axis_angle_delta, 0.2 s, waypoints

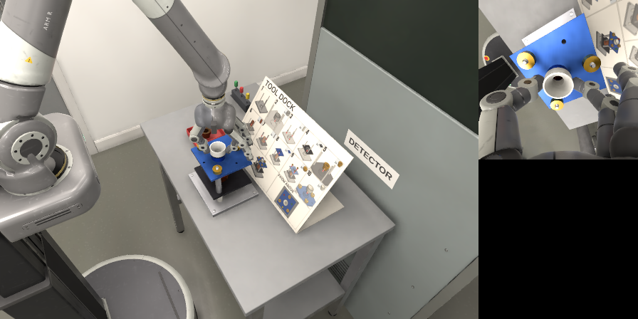R 498 24 1014, 0 0 -100, 87 -49 0, 41, tips 0 -33 175, 30 94 176, 0 31 178, -30 95 176. Base. Camera 211 -651 1792, 31 58 -75, 88 -48 -1

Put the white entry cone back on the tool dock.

position: 0.0 0.0 -0.6; rotation: 0.41 -0.85 0.32 0.1; gripper: 2.6; thumb: 0.0 1.3 -0.4; index: 0.0 0.0 0.0; middle: 0.0 -2.1 -0.6; ring: 0.0 0.0 0.0
base: 0.0 0.0 0.0
